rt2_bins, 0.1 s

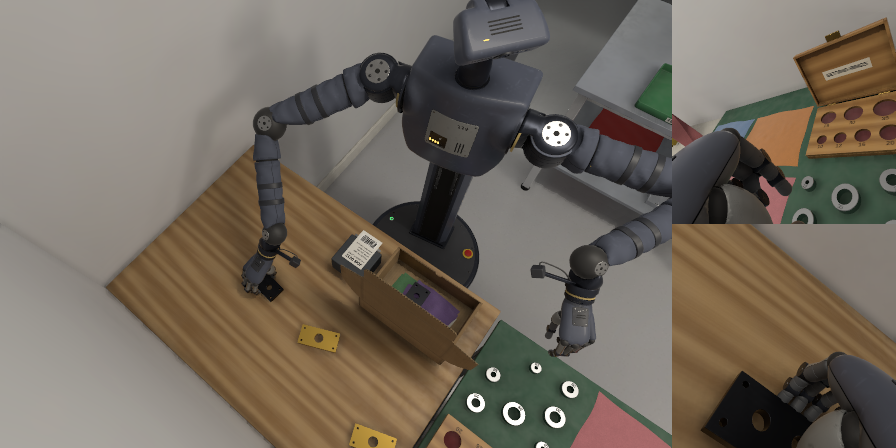R 598 -356 14, 0 0 -100, 97 -24 0, 52, tips 16 13 124, 21 80 125, 4 80 125, -13 80 122, -27 78 109. L 458 421 302, 19 -1 -98, -89 -41 -17, 13, tips 15 -27 124, 15 -67 126, 6 -43 74, -10 -40 66, -22 -39 59. Base. Camera 866 133 1386, -37 -25 -89, -49 87 -5

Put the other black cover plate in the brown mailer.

0 128 128 128 128 128 128 156 128 128 128 128 126 128 128 127 128 128 128 128 128 127 128 128 128 128 128 128 128 220 128 128 128 128 128 128 128 128 128 128 128 128 128 128 128 128 128 128
